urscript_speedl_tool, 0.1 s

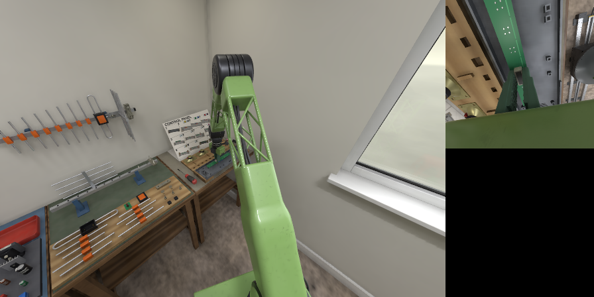R -40 683 842, 1 100 0, 71 0 -70, 12. Base. Camera 701, 0 56 83, 100 0 0

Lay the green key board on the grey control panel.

speedl(in_tool([0.000, 0.000, 0.000, 0.00, 0.00, 0.00]), a=5)
rq_move(188)
set_base([0.000, 0.000, 0.00])
